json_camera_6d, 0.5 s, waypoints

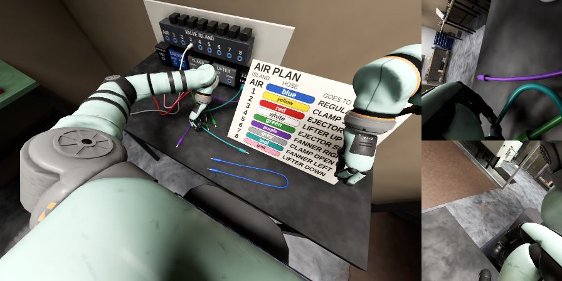R 309 66 339, 20 45 87, -33 87 -37, 12, tips 15 22 90, 14 57 92, 5 37 62. L -39 -58 619, 32 67 67, 77 -60 22, 0, tips 14 -30 91, 16 -44 92, 5 -38 53. Base. Head 30 56. Camera 535, -5 -49 -87
{"right": {"position": [0.309, 0.066, 0.339], "rotation": [0.923, 0.209, -0.324, -0.327, 0.868, -0.374], "gripper": 0.012, "thumb": [0.015, 0.022, 0.090], "index": [0.014, 0.057, 0.092], "middle": [0.005, 0.037, 0.062]}, "left": {"position": [-0.039, -0.058, 0.619], "rotation": [-0.549, -0.444, 0.708, 0.771, -0.597, 0.223], "gripper": 0.000, "thumb": [0.014, -0.030, 0.091], "index": [0.016, -0.044, 0.092], "middle": [0.005, -0.038, 0.053]}, "base": [0.000, 0.000, 0.000], "head": [0.522, 0.977]}

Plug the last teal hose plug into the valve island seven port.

{"right": {"position": [0.309, 0.066, 0.339], "rotation": [0.923, 0.209, -0.324, -0.327, 0.868, -0.374], "gripper": 0.012, "thumb": [0.014, 0.022, 0.091], "index": [0.014, 0.058, 0.091], "middle": [0.005, 0.037, 0.062]}, "left": {"position": [-0.045, -0.059, 0.619], "rotation": [-0.478, -0.490, 0.729, 0.819, -0.549, 0.167], "gripper": 0.000, "thumb": [0.016, -0.040, 0.086], "index": [0.017, -0.035, 0.087], "middle": [0.005, -0.038, 0.053]}, "base": [0.000, 0.000, 0.000], "head": [0.522, 0.977]}
